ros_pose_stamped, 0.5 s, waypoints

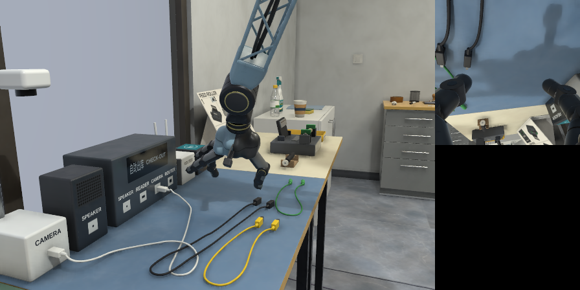R 661 -316 79, 6 -49 -87, 96 -20 18, 102, tips 0 -63 176, 30 125 157, 0 61 178, -30 124 157. Camera 603 678 382, 11 -97 -21, -99 -11 -1
pose: {position: {x: 0.6608, y: -0.3159, z: 0.0786}, orientation: {x: 0.765, y: 0.592, z: -0.130, w: 0.219}}
gripper: {position: 0.1016}
thumb: {thumb_x: 0.0000, thumb_y: -0.0634, thumb_z: 0.1760}
index: {index_x: 0.0303, index_y: 0.1247, index_z: 0.1568}
middle: {middle_x: 0.0000, middle_y: 0.0615, middle_z: 0.1783}
ring: {ring_x: -0.0303, ring_y: 0.1245, ring_z: 0.1568}

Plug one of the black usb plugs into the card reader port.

pose: {position: {x: 0.6417, y: -0.3256, z: 0.0664}, orientation: {x: 0.827, y: 0.499, z: -0.155, w: 0.207}}
gripper: {position: 0.1012}
thumb: {thumb_x: 0.0000, thumb_y: -0.0635, thumb_z: 0.1759}
index: {index_x: 0.0303, index_y: 0.1248, index_z: 0.1570}
middle: {middle_x: 0.0000, middle_y: 0.0610, middle_z: 0.1784}
